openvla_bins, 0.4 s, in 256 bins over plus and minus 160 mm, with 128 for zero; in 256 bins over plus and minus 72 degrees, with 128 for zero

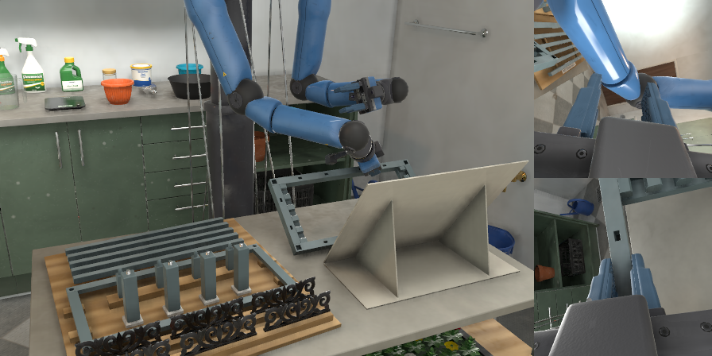R 299 -30 1457, 38 33 86, 29 84 -45, 20. L 207 -214 1409, -79 22 -57, -26 -97 -1, 46. Base. Camera 1492, 2 -93 -37

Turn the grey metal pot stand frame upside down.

112 110 101 155 126 138 0 114 189 143 115 103 140 124 128 128 128
